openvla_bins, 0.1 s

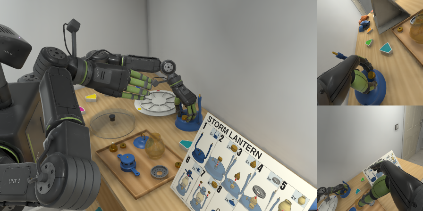R -81 -69 907, 30 11 95, 94 15 -32, 96, tips 15 -12 123, 21 106 124, 4 106 125, -13 107 122, -28 104 102. L 111 48 1455, 3 85 52, -73 -34 59, 36, tips 16 -21 124, 24 -72 125, 6 -72 125, -10 -41 61, -21 -39 56. Base. Camera 870, -2 -85 -53

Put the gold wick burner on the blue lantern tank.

128 128 128 128 128 128 255 128 128 128 128 128 128 128 128 128 128 128 128 128 128 128 128 123 125 128 128 128 94 128 128 128 128 128 128 128 128 128 128 128 130 128 128 129 128 128 128
